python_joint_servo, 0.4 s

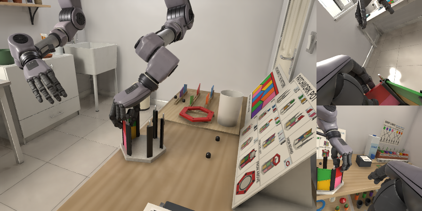R joints -7 -5 76 -124 63 111, 349 12 182, -16 43 -89, 63 73 24, 96, tips 15 -12 123, 26 105 124, 5 106 125, -16 106 122, -40 102 103. L joints -17 13 97 49 -55 -62, 330 249 117, 4 -6 -100, -66 75 -7, 18, tips 15 -30 125, 22 -63 125, 5 -63 125, -11 -40 66, -27 -38 59. Torso joints 732. Base. Camera 829 562 426, -85 -35 -39, -38 92 2
right.servo_j([-0.118, -0.080, 1.327, -2.159, 1.106, 1.933])
right.gripper.move(0.096)
right.move_thumb(0.015, -0.012, 0.123)
right.move_index(0.026, 0.105, 0.124)
right.move_middle(0.005, 0.106, 0.125)
right.move_ring(-0.016, 0.106, 0.122)
right.move_little(-0.040, 0.102, 0.103)
left.servo_j([-0.296, 0.228, 1.690, 0.859, -0.967, -1.074])
left.gripper.move(0.018)
left.move_thumb(0.015, -0.030, 0.125)
left.move_index(0.022, -0.063, 0.125)
left.move_middle(0.005, -0.063, 0.125)
left.move_ring(-0.011, -0.040, 0.066)
left.move_little(-0.027, -0.038, 0.059)
torso.move(0.732)
base.move(0.000, 0.000, 0.000)

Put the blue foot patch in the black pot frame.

left.servo_j([-0.323, 0.243, 1.793, 0.831, -1.011, -0.999])
left.move_thumb(0.015, -0.029, 0.125)
left.move_index(0.022, -0.064, 0.125)
left.move_ring(-0.012, -0.040, 0.066)
